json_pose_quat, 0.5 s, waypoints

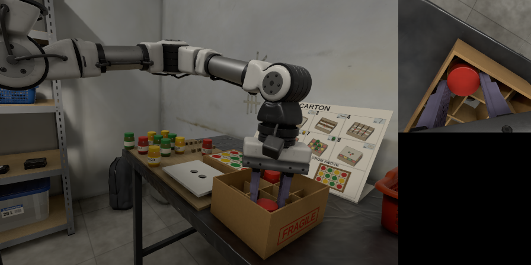R 623 -344 91, 0 0 -100, -68 73 0, 40. Base. Camera 300 -546 302, 58 79 -22, 81 -58 6
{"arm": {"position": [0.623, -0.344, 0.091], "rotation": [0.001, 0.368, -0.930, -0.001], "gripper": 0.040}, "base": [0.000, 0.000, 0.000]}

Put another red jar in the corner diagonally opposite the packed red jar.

{"arm": {"position": [0.622, -0.343, 0.087], "rotation": [0.001, 0.368, -0.930, 0.000], "gripper": 0.001}}
